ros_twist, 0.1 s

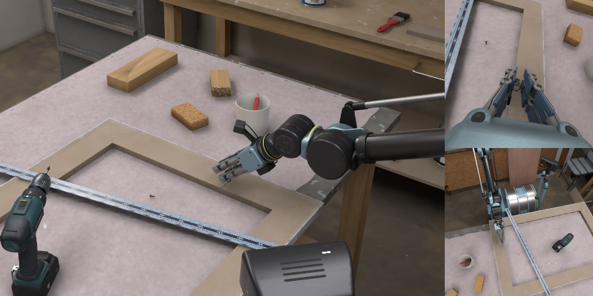R 267 686 74, 3 73 -68, 100 -5 0, 17. Camera -874 -54 1044, 69 46 -55, 56 -83 1

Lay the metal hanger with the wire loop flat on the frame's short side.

twist: {linear: {x: 0.025, y: -0.001, z: -0.028}, angular: {x: -0.01, y: -0.03, z: 0.04}}
gripper: {position: 0.014}
